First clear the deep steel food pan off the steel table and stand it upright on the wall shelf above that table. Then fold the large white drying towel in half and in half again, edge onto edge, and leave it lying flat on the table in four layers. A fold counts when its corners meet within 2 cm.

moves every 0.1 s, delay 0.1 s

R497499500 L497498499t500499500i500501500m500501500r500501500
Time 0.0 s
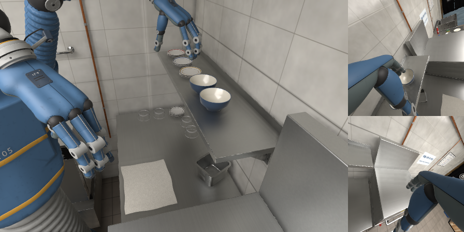C535 R439597352500600500586500448154t526483696i537667699m507668700r478668694e313519312 L500582489500600500415500552154t526517696i537333699m507332700r478331694e396521441

L498503499500501499500t500491502i500509501m500509500r500509500
R498498499 L499512498499502498500t500489501i500512501m500512500r500512500
R498498499 L498525497497503496500t500484501i500514501m500512500r500512500
L495537495496503495500t500488500i500512500m500512500r500512500
L489546493496503494500t500488500i500511500m500512500r500512500
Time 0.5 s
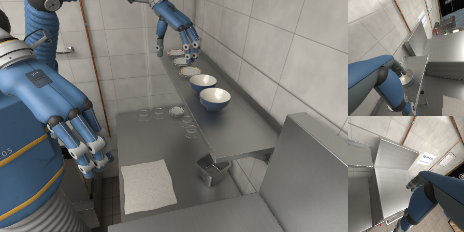C535 R439597352500600500586500448154t526483696i537667699m507668700r478668694e314519312 L500591488504600497416505555125t527500698i537350700m507347699r478347694e396521441

L482551491496502494500t500488500i500511500m500512500r500512500
L477554491496500493500t500488500i500512500m500512500r500512500
L474555491496498494500t500489500i500511500m500512500r500512500
L473555492497497495500t500490500i500511500m500512500r500512500
L474555492497496495500t500491500i500512500m500512500r500512500
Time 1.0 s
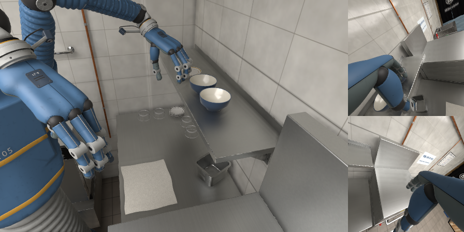C535 R439597352500600500586500448154t526483696i537667699m507668700r478668694e314519312 L492617483516598490418519553090t527483698i537368700m507367700r478367694e392520438

L475556493497495496500t500491500i500512500m500512500r500512500
L477557494496494496500t500491500i500512500m500512500r500512500
L479557494496493496500t500491500i500505500m500512500r500511500
L482558494496492496500t500491500i500506500m500505500r500505500e531516502
L485559495496491497500t500498500i500501500m499500500r500504500e539523501
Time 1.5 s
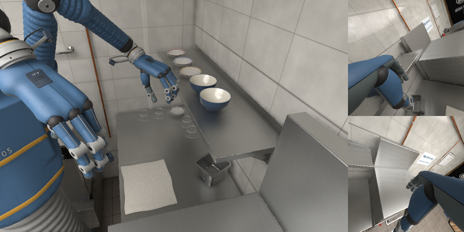C535 R439597352500600500586500448154t526483696i537667699m507668700r478668694e314519312 L483644480527595486415530542060t527469698i537383700m507385700r478384694e398523440

L490560495496489497500t500496499i500507499m500502499e545529502
L496560495496488497500t500498500i500502500m500503500e549535502
L501560496496487497500t500494499i500504499m500502499e551541501
L508559497496486497500t501485498i500507499m500504500e551547498
L513558498496485497500t500498500i500501500m500501500e547550496
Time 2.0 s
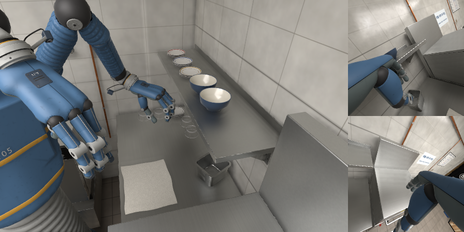C535 R439597352500600500586500448154t526483696i537667699m507668700r478668694e314519312 L484673478536592486410538522047t527461697i537390699m507387699r478386694e420539441

L520555497496485498500t500493499i500503500m500503500e541551492
L526552496497485498500t499507502i500495501m500498501
L531548495497485498500t499505501
L535546495498484498500
L539543494498484498500t500502500
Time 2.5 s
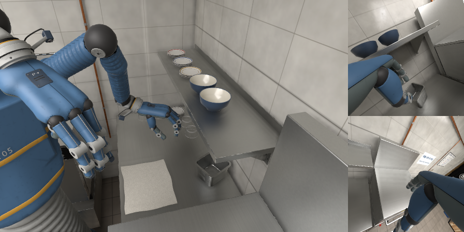C535 R439597352500600500586500448154t526483696i537667699m507668700r478668694e313519312 L497698478542590491409542496050t526463698i537387700m507387700r478386694e436560438

L542540493498484499500
L545537492499484499500
L547535491500484499500
L548533489501484499500e501539470
L549532489502484499500e499542468
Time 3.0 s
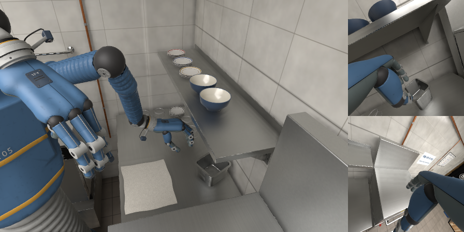C535 R439597352500600500586500448154t526483696i537667699m507668700r478668694e313519312 L518718477543590500414541471051t526463698i537387700m507386700r478386694e440576431

L549531488502484500500e496547464
L550531486503484501500e493551462
L544527485504486501500
L533521486504488501500e484555458
L525516488504490501500e480557458
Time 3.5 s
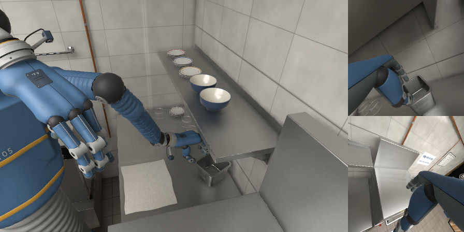C535 R439597352500600500586500448154t526483696i537667699m507668700r478668694e313519312 L539734474537592514422539451051t526463698i537387700m507386700r478386694e438596417

L521514488504492501500e479560462
L516515488505494501500e482555471
Re509503500 L511516489505495501500e489547483
Re509502500 L506516492504497500500e498533496
L503516494502499499500e505523506
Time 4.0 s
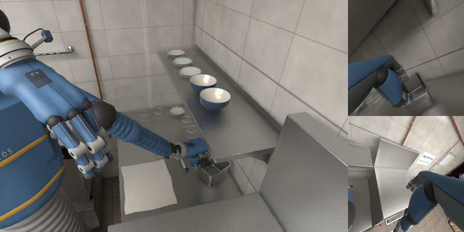C535 R439597352500600500586500448154t526483696i537667699m507668700r478668694e313519312 L545743471530593523426537444051t526463698i537387700m507386700r478386694e432614406

L501510497e506517507
L500504498
hold
hold
hold
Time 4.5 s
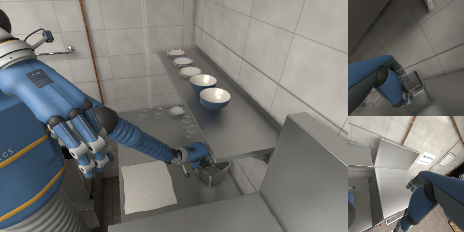C535 R439597352500600500586500448154t526483696i537667699m507668700r478668694e313520313 L546747471531592524427539444051t526463698i537387700m507386700r478386694e433617407

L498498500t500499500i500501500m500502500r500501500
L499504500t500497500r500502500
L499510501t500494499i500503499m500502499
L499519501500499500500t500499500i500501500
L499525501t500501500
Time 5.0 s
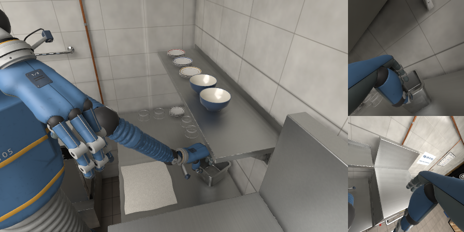C535 R439597352500600500586500448154t526483696i537667699m507668700r478668694e313520313 L547751471531592524427539444045t526459697i537389699m507389699r478388694e434620409

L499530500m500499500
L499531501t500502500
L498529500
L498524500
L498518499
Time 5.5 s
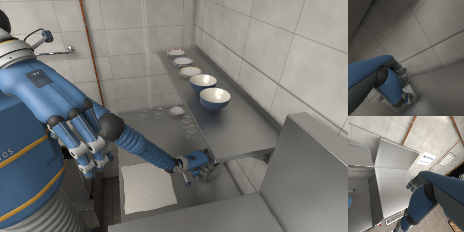C535 R439597352500600500586500448154t526483696i537667699m507668700r478668694e313520312 L547765471530592525427539443048t526462698i537388700m507388699r478388694e437631414

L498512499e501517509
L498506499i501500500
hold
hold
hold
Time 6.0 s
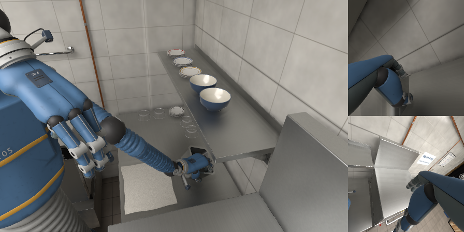C535 R439597352500600500586500448154t526483696i537667699m507668700r478668694e313519312 L547769471531592524427539443049t526463698i537388700m507388699r478388694e436635415

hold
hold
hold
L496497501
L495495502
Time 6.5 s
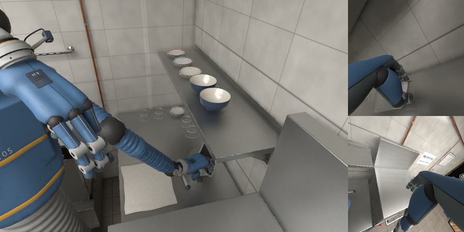C535 R439597352500600500586500448154t526483696i537667699m507668700r478668694e313519312 L547769471531592524427539444049t526462698i537388700m507388699r478388694e436635415

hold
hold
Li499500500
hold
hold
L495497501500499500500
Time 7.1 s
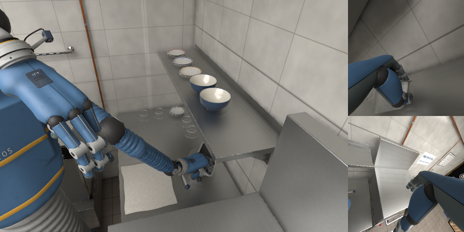C535 R439597352500600500586500448154t526483696i537667699m507668700r478668694e313519312 L547768471531592524427539444049t526462698i537388700m507388699r478388694e436635414

L491497503500497500500
L488497504500494499500
L485497506500492500500
L484498506500492500500i501500500
L485497507500492500500
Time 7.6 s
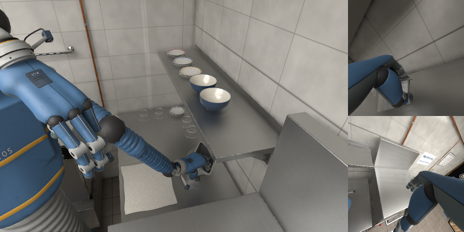C535 R439597352500600500586500448154t526483696i537667699m507668700r478668694e313519312 L542768473529592527433540437049t526462698i537388700m507388699r478388694e437632415

L484498506500492501500
L484497506500491501500
L484498506500491501500e507497510
L484498506499491501500
L484498506500492501500
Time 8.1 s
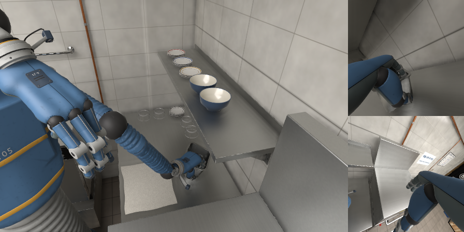C535 R439597352500600500586500448154t526483696i537667699m507668700r478668694e313519312 L535768476525592530443539428049t526462698i537389700m507388699r478388694e438629416

L485497506500492501500
L485498506500492501500
L487498506500493500500
L490498504500495500500
L492497502500497500500
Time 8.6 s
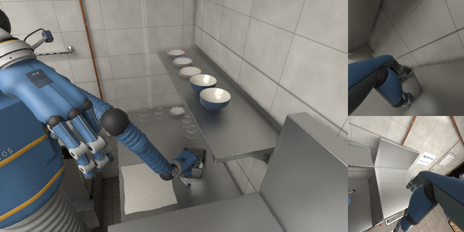C535 R439597352500600500586500448154t526483696i537667699m507668700r478668694e313519312 L529768479522592533451540422049t526462698i537388700m507388699r478388694e440627418

L495497501500498501500
hold
hold
hold
hold
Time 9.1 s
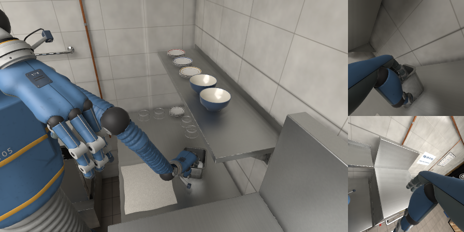C535 R439597352500600500586500448154t526483696i537667699m507668700r478668694e313519312 L528768479520592534452539421049t526462698i537388700m507388699r478388694e441626419

hold
L498498499
L499498499
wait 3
L499498498500496499500t500496500i500504500m500503500r500504500
L500498496500491499500i500505500m500504500r500505500
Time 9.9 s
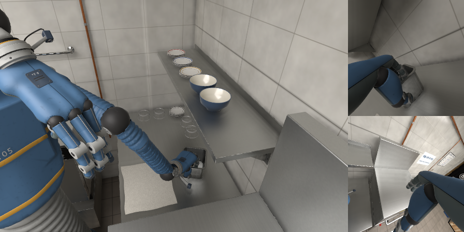C535 R439597352500600500586500448154t526483696i537667699m507668700r478668694e313519312 L529768479520592534453539421048t526462698i537389700m507388699r478388694e441626420

L502499494500487500500t500496500m500504500r500505500
L503499494500484500500t500497500i500505500m500504500r500505500
L503500495499483500500t500497500i500505500m500504500r500505500
L502500495499484500500t500497500i500505500m500504500r500505500
L501499496499487500500t500496500i500505500m500504500r500505500
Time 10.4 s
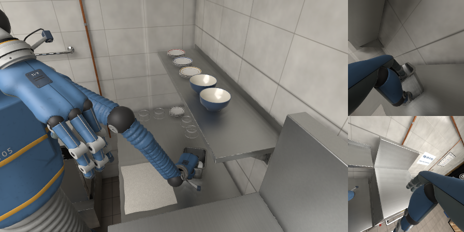C535 R439597352500600500586500448154t526483696i537667699m507668700r478668694e313519312 L530768477512592538473540412035t527457698i537397700m507395699r478396694e445633429

L500499497499490500500t500496500i500505500m500504500r500505500
L499498499499495500500t500496500i500505500m500504500r500505500
L498499499t500496500i500505500m500504500r500505500
L498498499t499496500i500505500m500504500r500499500
Lt499496500i500502500m500504500r500498500
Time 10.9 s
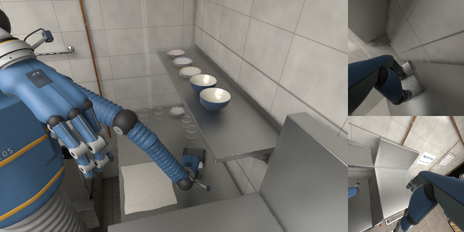C535 R439597352500600500586500448154t526483696i537667699m507668700r478668694e313519312 L530768476507592539484539409023t527451698i537404700m507401699r478403694e446638433

Lt500496500i500500499m500504500
Lt500496500m500504500
Lt500496500i500499500m500504500
Lt500496500m500499500
Lt500496500i499499500m500499500
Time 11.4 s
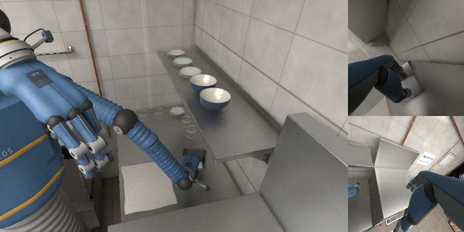C535 R439597352500600500586500448154t526483696i537667699m507668700r478668694e313519312 L530768476507592538483539409014t527445698i537404700m507406700r478401694e446637433

Lt500496500
Lt500496500i500499500
Lt500496500
Lt500497500
Lt500497500
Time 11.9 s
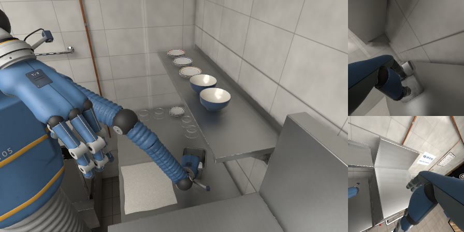C535 R439597352500600500586500448154t526483696i537667699m507668700r478668694e313519312 L530768476507592538483539409009t527439698i537403700m507404700r478401694e446637433

Lt500497500
Lt499497500
Lt500496498i500503499m500502499r500501500
Lt501488495i499509497m500505498r500502499
Lt502480492i499513496m500508497r500504499
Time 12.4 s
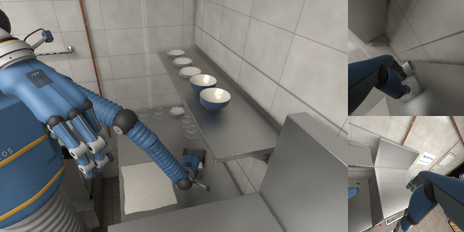C535 R439597352500600500586500448154t526483696i537667699m507668700r478668694e313519312 L530768476507592538483539409001t527432696i537405699m507406699r478401694e446637433

Lt502480492i499513496
hold
Lm501507497r500502500
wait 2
Lr500502499
hold
L497497500
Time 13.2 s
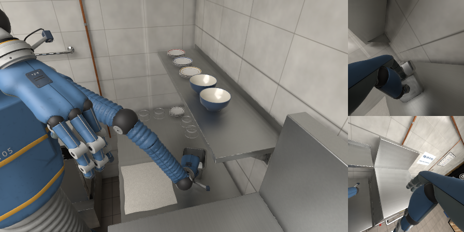C535 R439597352500600500586500448154t526483696i537667699m507668700r478668694e313519312 L530769476507592538483539409000t527430696i536407699m507407699r478405693e446637433

hold
hold
hold
L498487500
L497477499e500489496
L493464494500504500500e498467484
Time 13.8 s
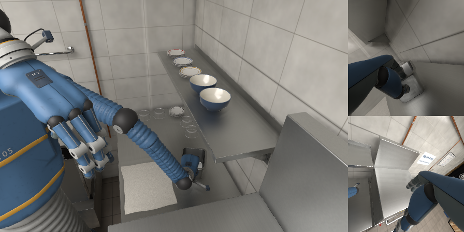C535 R439597352500600500586500448154t526483696i537667699m507668700r478668694e313519312 L530766476508592538483539409000t527431696i536407699m507407699r478406693e446633432

L485459487501508500500e493455476
L473457478502512500500e485450465
Re510505501 L463461472502514500500e477455459
L457464468503514500500e469460455
L455463468503513500500e466465457
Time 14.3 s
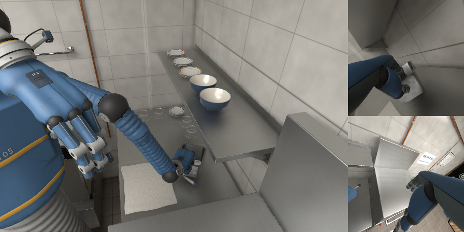C535 R439597352499600500586500448154t526483696i537667699m507668700r478668694e313519312 L519749466516593534466537414000t527431696i536407699m507407699r478406693e437606413

L455461469503512500500e466464464
L455460471503511501500e474458480
L456457473503511501500e485452498
L458455473503510501500e494447513
L459454474502510501500e499447523
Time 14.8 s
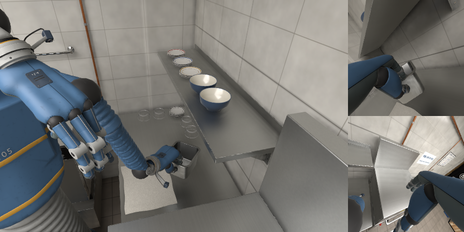C535 R439597352499600500586500448154t526483696i537667699m507668700r478668694e314519313 L499731452524592532449539423000t527431696i536407699m507407699r478406693e423583403

L462453474501510501500e498449525
L467457477501509501500e494456520
L474463481501507501500e498465521
L483475488501504501500e504480519
hold
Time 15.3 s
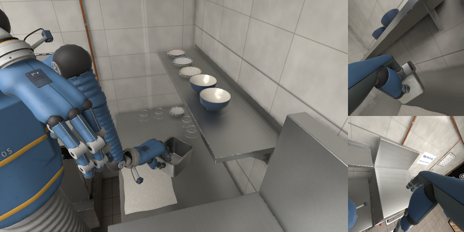C535 R439597352500600500586500448154t526483696i537667699m507668700r478668694e314519313 L485713442528591529439540432000t527431696i536407699m507407699r478406693e420562411

hold
hold
L499497499
L497496498
L492487495501502499500
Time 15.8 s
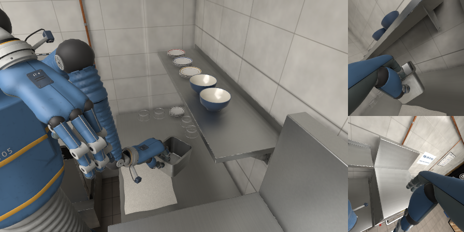C535 R439597352500600500586500448154t526483696i537667699m507668700r478668694e314519313 L485713442527592529438539432000t527431696i536407699m507407699r478406693e420561413

L485476491501504499500
L479461485501507499500t501482493m500506498
L474451482501509499500e473461509
L473444480501510499500e478455524
L475441481501510499500e476454529
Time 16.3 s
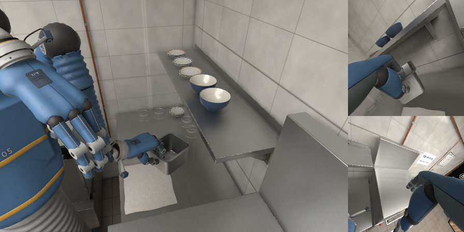C535 R439597352500600500586500448154t526483696i537667699m507668700r478668694e313519313 L477696435531591526431540440000t527431696i536407699m507408699r478406693e409545416

L480441481501510500500e470454529
L483440482501510500500e463455527
L486438482501510500500e462456532
L489437483501510500500e462458536
L493436484501510500500e464462541
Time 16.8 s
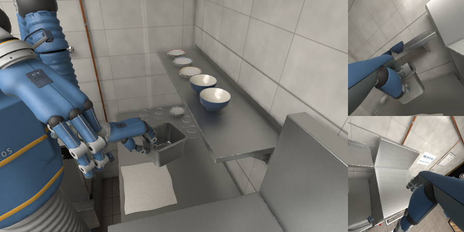C535 R439597352499600500586500448154t526483696i537667699m507668700r478668694e314519313 L470669427535591521422541452000t527431696i536407699m507408699r478406693e391522432

L498436485501509499500e465466543
L503435486500509499500e469472547
L508435487500509499500e473477548
L514436488500510499500e479481548
L518437489501510499500e484486545
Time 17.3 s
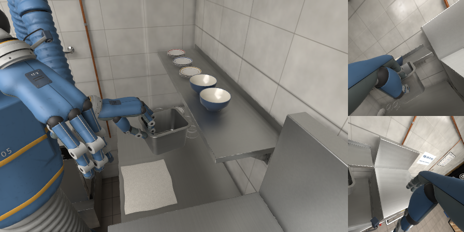C535 R439597352500600500586500448154t526483696i537667699m507668700r478668694e314519313 L472640420538591515416541465000t527431696i536407699m507408699r478406693e375508456

L523441491501509498500
L526444492500508498500e511498547
L531449494500507497500e527504551
L538451495499507497500e534509548
L545455496500507497500e530510535
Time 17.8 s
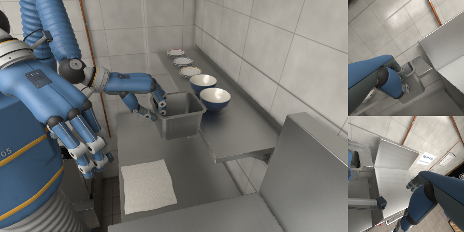C535 R439597352500600500586500448154t526483696i537667699m507668700r478668694e314519313 L486615417539591511412541477000t527431696i536407699m507408699r478406693e379507481

L549458497500507497500e526510523
L551465498500506497500e526510512
L554471498499506497500e529511505
L557480499499505496500
L560488500499504496500
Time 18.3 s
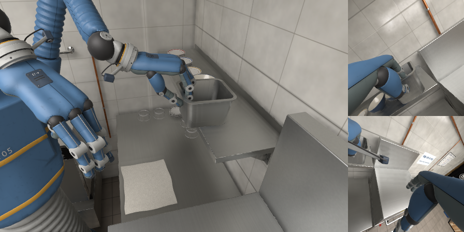C535 R439597352500600500586500448154t526483696i537667699m507668700r478668694e313519312 L512601416539592508409539486000t527431696i536407699m507408699r478406693e391512490

L559502501
L558515502
L547527502
L533534501499499495500
L516536500499498495500
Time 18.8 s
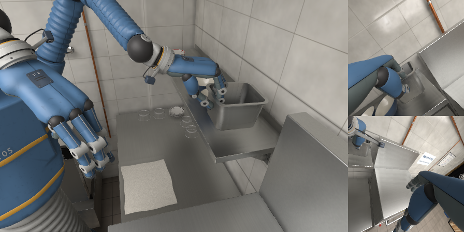C535 R439597352500600500586500448154t526483696i537667699m507668700r478668694e313519312 L537609418539592507409539487000t527431696i536407699m507408699r478406693e407520485

L504533498500498496500
L497527498
L496520498
L497512499
Lt500483493i500513496
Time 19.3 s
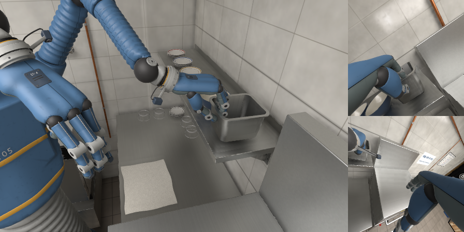C535 R438597352500600500586500448154t526483696i537667699m507668700r478668694e313519312 L539622417541591507410542485000t527431696i536407699m507408699r478406693e412523480

L498501500500500499500
hold
hold
hold
hold
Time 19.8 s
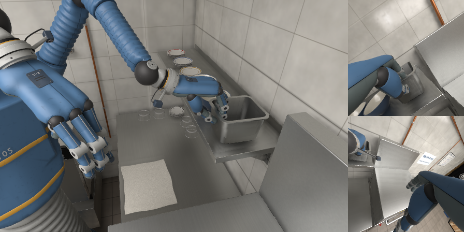C535 R439597352500600500586500448154t526483696i537667699m507668700r478668694e313519312 L539623418541591507410542485000t527431696i537407699m507408699r478406693e412524480

hold
L498497499
L498497499
L498497499500500498500
hold
hold
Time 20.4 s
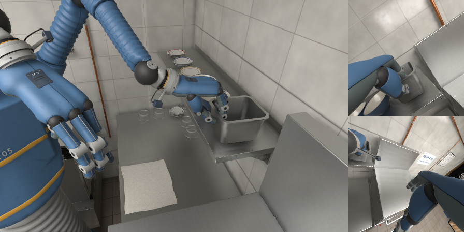C535 R439597352500600500586500448154t526483696i537667699m507668700r478668694e313519312 L539623417542591507411542485000t527431696i537407699m507408699r478406693e412524480

hold
L497498500
L497501500
L497503500
L498504499
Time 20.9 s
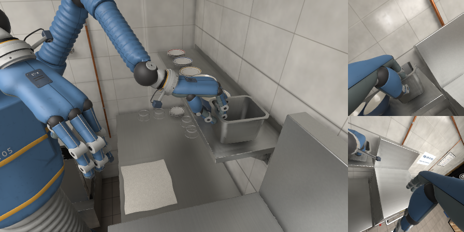C535 R439597352500600500586500448154t526483696i537667699m507668700r478668694e313519312 L539624417542591507411543485000t527431696i537407699m507408699r478406693e413524480

L498503499
L498503499
L497503500
L497504500
L497497500
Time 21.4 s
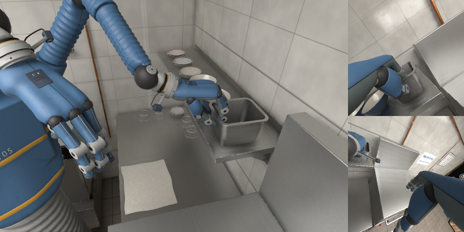C535 R439597352500600500586500448154t526483696i537667699m507668700r478668694e313519312 L539626417542590507411543485000t527431696i537407699m507408699r478406693e413524479

hold
hold
hold
hold
hold
